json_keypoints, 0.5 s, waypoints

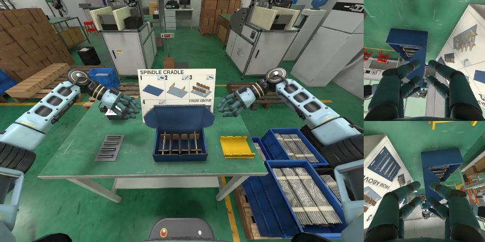R 546 -187 180, -7 76 -64, -99 0 10, 14, tips 19 -15 131, 19 15 131, -19 15 131, -19 -15 131. L 539 209 179, -5 -77 -64, 99 2 -10, 14, tips 18 15 131, 19 -15 131, -19 -15 131, -19 15 131. Base. Head 0 47. Camera 135 0 551, 68 0 -73, 0 -100 0
{"right": {"points": [553.8, -278.6, 256.8, 562.7, -186.9, 178.0, 528.9, -186.9, 181.5], "thumb": [18.5, -15.1, 130.6], "index": [18.6, 15.0, 131.0], "middle": [-18.6, 14.6, 130.9], "ring": [-18.6, -14.9, 131.1]}, "left": {"points": [544.8, 301.6, 255.5, 555.6, 209.6, 177.3, 521.8, 208.9, 180.8], "thumb": [18.4, 15.0, 131.3], "index": [18.6, -15.2, 131.1], "middle": [-18.6, -14.7, 130.8], "ring": [-18.6, 15.2, 131.2]}, "base": [0.0, 0.0, 0.000], "head": [-0.002, 0.819]}

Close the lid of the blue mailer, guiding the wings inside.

{"right": {"points": [560.0, -280.9, 253.2, 564.5, -188.6, 174.8, 531.0, -190.1, 178.4], "thumb": [18.5, -14.5, 130.5], "index": [18.6, 14.7, 131.0], "ring": [-18.6, -14.3, 130.6]}, "left": {"points": [552.2, 303.7, 252.2, 558.8, 211.1, 174.3, 525.0, 211.9, 177.9], "thumb": [18.4, 14.8, 130.9], "index": [18.6, -14.6, 131.0], "middle": [-18.6, -14.9, 130.6], "ring": [-18.6, 14.7, 131.1]}, "base": [-0.2, 0.0, 0.000]}
